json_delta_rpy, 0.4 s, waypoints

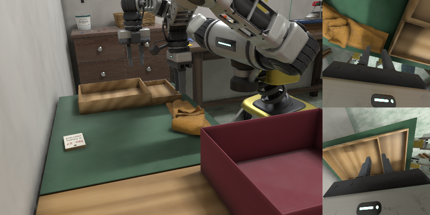R 335 -260 117, 0 0 -100, -100 7 0, 30. L 247 -43 62, 0 7 -100, -6 -100 -7, 32. Base. Camera 586 796 350, -29 -89 -36, -94 33 -5

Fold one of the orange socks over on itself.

{"right": {"position": {"x": -0.1, "y": 0.0, "z": 0.3}}, "left": {"position": {"x": 1.3, "y": -0.9, "z": -16.4}, "rotation": {"roll": 0.0, "pitch": 0.0, "yaw": -1.4}, "grip": 0.51}}
